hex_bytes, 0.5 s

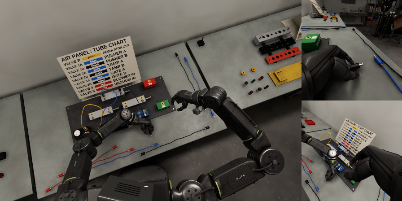R 110 841 282, -32 90 -28, -65 0 76, 14, tips 12 21 105, 13 58 105, 5 37 62, -8 34 56, -18 33 50. L -17 1208 237, 31 72 -62, -91 4 -42, 13, tips 13 -21 104, 13 -57 105, 6 -36 62, -9 -34 55, -18 -33 50. Base. Camera 1220, -1 94 35, 100 1 0

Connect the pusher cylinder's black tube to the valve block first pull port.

800800800800800800D228008008008008008008008008008008008008008008007F67D5827800800800FFF81A73D7D181D8BA7CF8007FF7D98008007D88088027EC800800800
